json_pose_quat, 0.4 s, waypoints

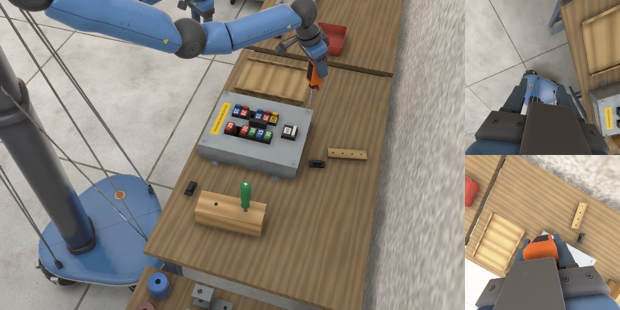R 777 -224 248, 36 -1 -93, -1 -100 1, 46. L 554 217 166, 0 0 -100, 29 -96 0, 60. Base. Camera 150 -1089 1102, 23 59 -78, 93 -37 0
{"right": {"position": [0.777, -0.224, 0.248], "rotation": [0.006, 0.984, -0.002, 0.181], "gripper": 0.046}, "left": {"position": [0.554, 0.217, 0.166], "rotation": [0.000, 0.989, 0.146, 0.000], "gripper": 0.060}, "base": [0.000, 0.000, 0.000]}

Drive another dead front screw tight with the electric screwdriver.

{"right": {"position": [0.776, -0.225, 0.233], "rotation": [0.002, 0.983, -0.003, 0.182], "gripper": 0.036}}
